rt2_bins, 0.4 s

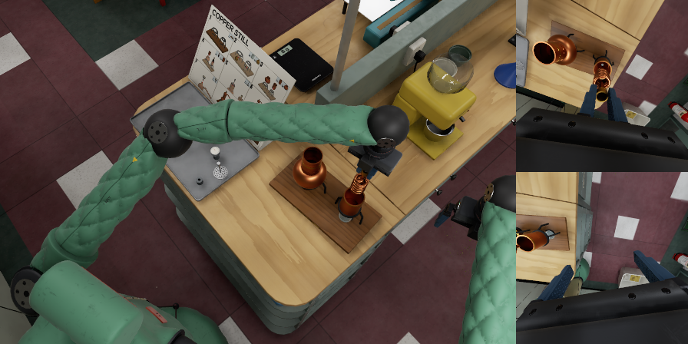R 639 -651 341, 0 0 -100, 0 -100 0, 110. L 690 -390 331, 0 0 -100, -17 -99 0, 20. Camera 148 -387 1291, 39 22 -90, 47 -88 -1

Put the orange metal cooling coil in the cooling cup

0 128 128 128 128 128 128 0 127 126 119 128 128 128 234
